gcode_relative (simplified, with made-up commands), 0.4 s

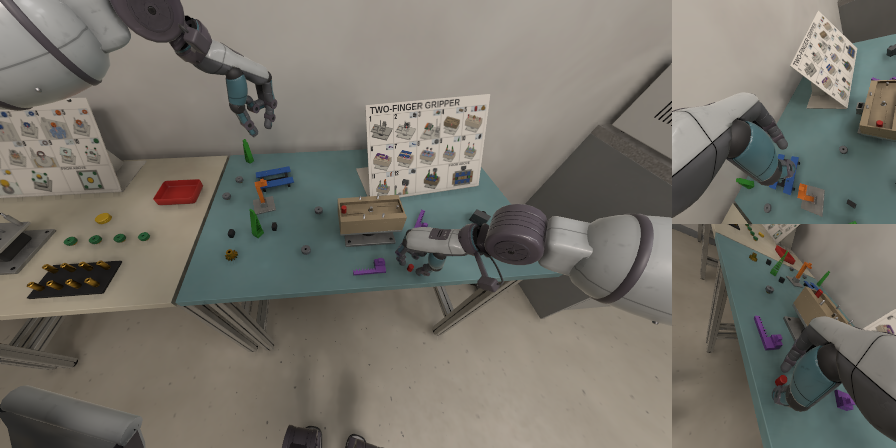R 530 -131 25, 2 5 -100, 44 90 5, 15, tips 21 33 154, 23 82 155, 9 54 93. L 679 287 299, 0 0 -100, -90 44 0, 10, tips 21 -37 153, 23 -79 155, 9 -54 93. Base. Head 11 51. Camera 203 14 560, 62 12 -77, 18 -98 0

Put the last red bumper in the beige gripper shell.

T1 G91 G1 X0.0 Y0.0 Z0.0 A0.0 B0.0 C0.0 S0.6
T1 M100 (thumb) 0.0 5.3 0.0
T1 M100 (index) 1.0 -7.6 0.1
T2 G91 G1 X0.0 Y0.0 Z0.0 A0.0 B0.0 C0.0 S10.1
